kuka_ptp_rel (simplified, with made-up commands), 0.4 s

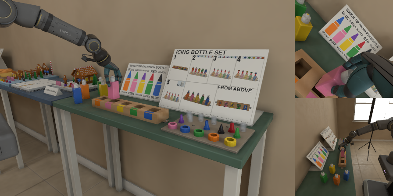R joints -5 30 -9 87 25 28 -30, 613 19 124, 0 0 -100, 98 18 0, 34, tips 12 14 105, 18 60 105, 4 61 105. Torso joints 534. Base. Camera 101 -835 329, 62 74 -28, 76 -65 -4

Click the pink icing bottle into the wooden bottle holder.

PTP_REL {A1 0.99, A2 1.62, A3 1.32, A4 1.62, A5 1.18, A6 -3.33, A7 -1.40}
GRIP(19.4)
